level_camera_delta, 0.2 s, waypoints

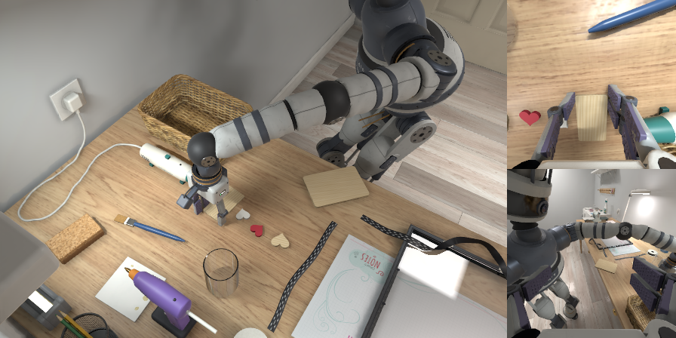R 77 497 972, 62 34 -71, -75 -1 -66, 120. L -84 840 531, 0 100 0, -78 0 63, 54. Camera 858, 2 78 62, 100 -2 0

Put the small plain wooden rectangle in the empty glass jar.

R500500500 L501468493499500501490
